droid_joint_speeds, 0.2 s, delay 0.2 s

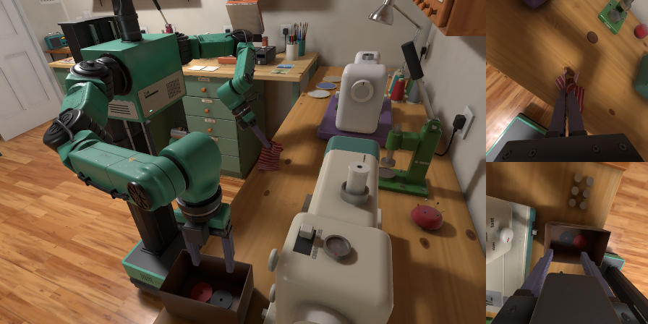R joints 71 55 -52 47 -113 98 -112, 514 -427 898, 0 0 -100, -99 -14 0, 56. L joints 88 53 -106 125 -138 70 129, 433 124 827, 58 2 -82, 58 -71 39, 3. Torso joints 713. Camera 715 -684 1330, -36 75 -56, 92 39 -7

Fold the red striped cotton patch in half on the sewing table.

[0.00, 0.00, 0.00, -0.02, 0.00, 0.00, -0.01, 0.30, -0.20, 0.42, 0.12, -0.05, 0.08, -0.39, 0.46, 0.93, 0.000]
